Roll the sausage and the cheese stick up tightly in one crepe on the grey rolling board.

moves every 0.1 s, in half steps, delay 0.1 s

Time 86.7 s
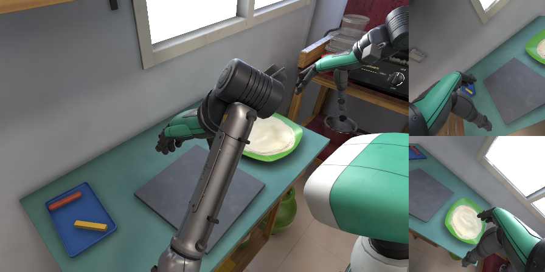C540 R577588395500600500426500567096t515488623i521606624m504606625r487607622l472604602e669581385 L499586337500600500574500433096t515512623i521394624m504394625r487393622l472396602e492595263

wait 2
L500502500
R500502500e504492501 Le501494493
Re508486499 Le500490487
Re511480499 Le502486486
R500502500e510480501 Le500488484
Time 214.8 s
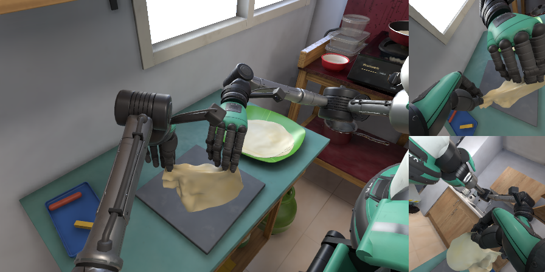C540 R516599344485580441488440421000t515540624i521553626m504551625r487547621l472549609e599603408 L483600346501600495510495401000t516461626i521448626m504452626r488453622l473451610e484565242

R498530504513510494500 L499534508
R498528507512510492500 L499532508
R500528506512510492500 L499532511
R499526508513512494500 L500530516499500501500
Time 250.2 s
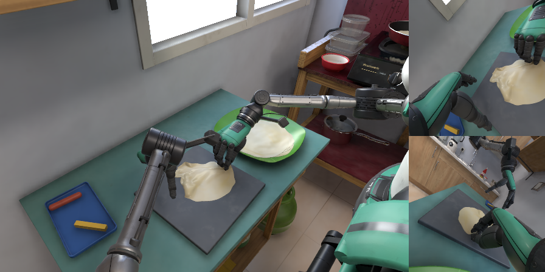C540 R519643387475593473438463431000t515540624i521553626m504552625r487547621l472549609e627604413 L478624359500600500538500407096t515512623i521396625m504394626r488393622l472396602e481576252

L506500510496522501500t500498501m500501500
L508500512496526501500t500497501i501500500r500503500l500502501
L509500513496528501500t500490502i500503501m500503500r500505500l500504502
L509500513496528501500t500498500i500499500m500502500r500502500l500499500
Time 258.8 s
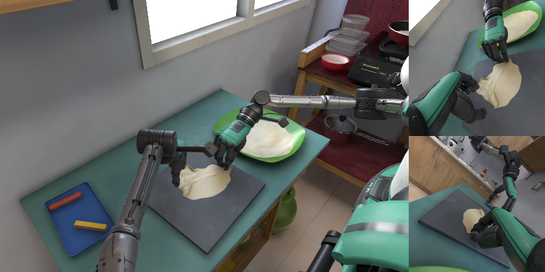C540 R519643387475593473438463431000t515540624i521553626m504552625r487547621l472549609e627605413 L486631367499600498494498400049t515485624i521421625m504421625r488420622l472419609e480579260

L532504515503470500500m500499500
L532506515501470499500t500502500i500498500r500498500
L533508513501470499500
L535510515503470500500
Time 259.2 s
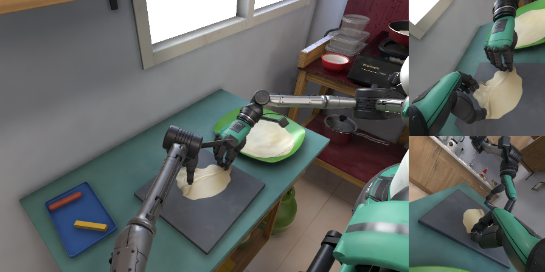C540 R519643387475593473438463431000t515540624i521553626m504552625r487547621l472549609e627605413 L492632370500600499516499401052t515487624i521420625m504420625r488419622l472417609e480578263

L533514516504470502500
L533518516503470500500
L532522515503472500500
L532522512503476500500
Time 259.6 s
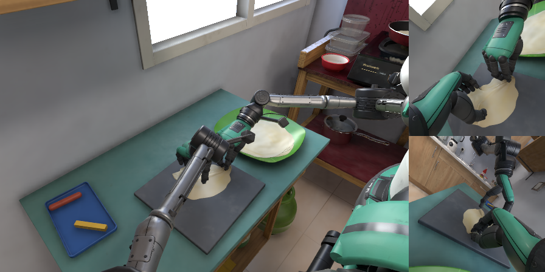C540 R519643387475593473438463431000t515540624i521553626m504552625r487547621l472549609e627605413 L499635373500600501535501406053t515487624i521419625m504420625r488418622l472417609e480582269

L525518510501482501500
L517514507501486501500
L507512505
L504512502
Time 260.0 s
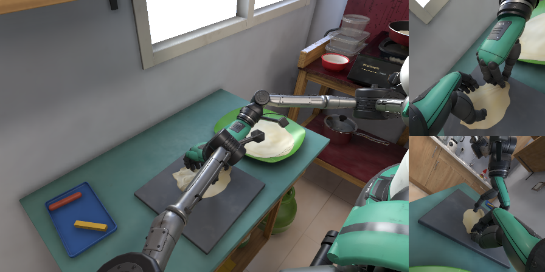C540 R519643387475593473438463431000t515540624i521553626m504552625r487547621l472549609e627605413 L504639375499600503549503413053t515487624i521419625m504420625r488418622l472417609e481586275

L500512500
L500512500
L500510500
L499510499
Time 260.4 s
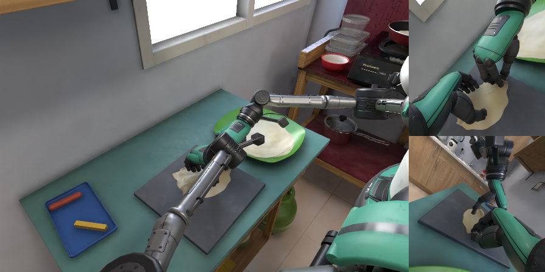C540 R519643387475593473438463431000t515540624i521553626m504552625r487547621l472549609e627605413 L505642376499600503549503413053t515487624i521419625m504420625r488418622l472417609e482587275

L499510499e500498500
L500510500
hold
L501504499t501500501
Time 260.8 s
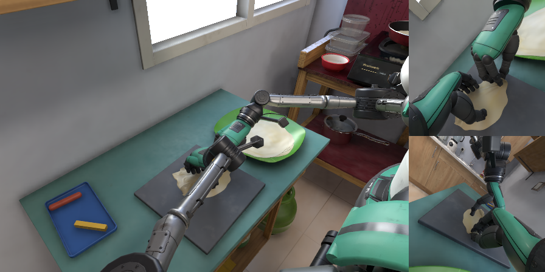C540 R519643387475593473438463431000t515540624i521553626m504552625r487547621l472549609e627605413 L504644376499600503549503413053t514488624i521419625m504420625r488418622l472417609e482587275

Lt501499501
hold
Lt501501500i500499500m500498500r500499500l500498500
hold
L500504500t502503500i500498500m500497500r500498500l500498500
Lt502504500i500497500r500497500l500498500
L500504503500500500500t502504500m500498500
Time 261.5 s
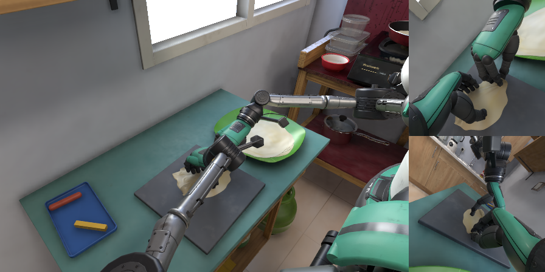C540 R519643387475593473438463431000t515540624i521553626m504552625r487547621l472549609e627605413 L504644376499600503549503413055t514488624i521418625m504417625r488417622l472415609e482587275

L500504503t501508500i500496500m500496500r500496500l501499501
L500504503t501506500i500498500m500498500r500498500l500499500
L500504503500500500500t501510500i500495500m500495500r500495500l500496499
L499504501t501506500i500498500m500498500r500498500l500497499
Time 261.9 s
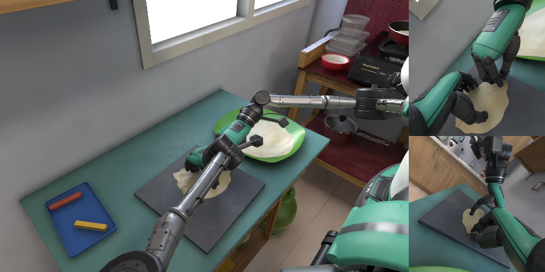C540 R519643387475593473438463431000t515540624i521553626m504552625r487547621l472549609e627605413 L504644376499600502549503413065t515494624i521414625m504414625r488413622l473412610e482587276

L497504503t501509500i500494500m500494500r500494500l500494498
L497504503500500500500t501505500i500497500m500497500r500497500l500497499
L497504503t501509499i500493500m500493500r500493500l500494498
L497502503t501505500i500497500r500497500l500497499
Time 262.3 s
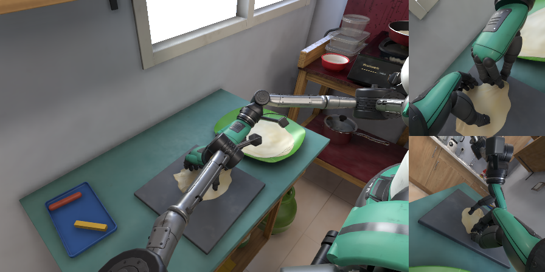C540 R519643387475593473438463431000t515540624i521553626m504552625r487547621l472549609e627605413 L504644377499600502549502413078t516502624i521408625m504409625r488408622l473407608e482587277

Lt500508499i500494500m500490500r500494500l500495498
L499502501t499504500i500497500r500497500l500497499
L499502501t499506498i500495500m500491499r500494500l499495498
L499502501i500496500m500493499
